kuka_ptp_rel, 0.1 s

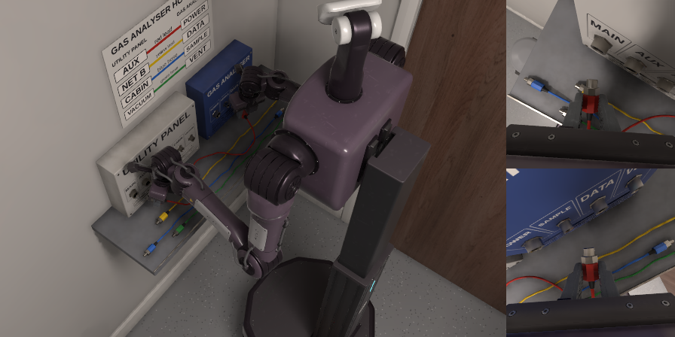R joints -1 8 -11 105 -16 -90 52, 476 -185 110, 23 -9 -97, -40 -92 -1, 21. L joints -5 8 -7 107 2 -90 32, 466 239 109, 21 10 -97, 45 -89 0, 21. Torso joints 909. Base. Camera -293 791 1531, 35 -47 -81, -79 -61 1

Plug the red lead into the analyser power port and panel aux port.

R: PTP_REL {A1 0.21, A2 -0.60, A3 -0.27, A4 -0.20, A5 -1.01, A6 -0.06, A7 -1.52}
R: GRIP(0.0)
L: PTP_REL {A1 -0.03, A2 -0.65, A3 0.32, A4 0.01, A5 -1.13, A6 0.18, A7 -1.70}
L: GRIP(0.0)
